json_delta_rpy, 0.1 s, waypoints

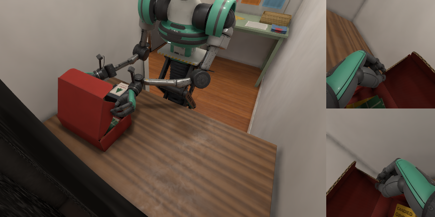R 599 -294 189, 96 24 -13, 24 -97 1, 0, tips 16 39 124, 21 52 125, 4 51 124, -12 49 120, -28 49 109. L 592 -22 176, 92 -35 -16, -35 -94 -1, 0, tips 14 -39 124, 23 -53 125, 3 -53 124, -12 -49 120, -27 -50 109. Base. Camera 912 417 694, -62 -36 -70, -53 85 4

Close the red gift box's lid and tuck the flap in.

{"right": {"position": {"x": -7.0, "y": 0.2, "z": -19.8}, "rotation": {"roll": 0.0, "pitch": 1.2, "yaw": 1.3}, "grip": 0.01, "thumb": {"thumb_x": 1.7, "thumb_y": 29.4, "thumb_z": -14.5}, "index": {"index_x": -1.1, "index_y": -17.9, "index_z": -8.6}, "middle": {"middle_x": 0.5, "middle_y": -6.2, "middle_z": -2.9}, "ring": {"ring_x": 0.2, "ring_y": -1.2, "ring_z": -0.6}, "little": {"little_x": 0.6, "little_y": 0.2, "little_z": -0.4}}, "left": {"position": {"x": -6.7, "y": -4.2, "z": -13.8}, "rotation": {"roll": 0.2, "pitch": 0.4, "yaw": -1.1}, "thumb": {"thumb_x": 0.2, "thumb_y": -28.2, "thumb_z": -13.1}, "index": {"index_x": -3.0, "index_y": 13.7, "index_z": -5.8}, "middle": {"middle_x": 0.9, "middle_y": 8.8, "middle_z": -4.7}, "ring": {"ring_x": -0.4, "ring_y": 0.9, "ring_z": -0.9}, "little": {"little_x": -0.2, "little_y": -1.7, "little_z": 0.0}}, "base": {"forward": 0.2, "left": 0.1, "turn_left": 0.0}}
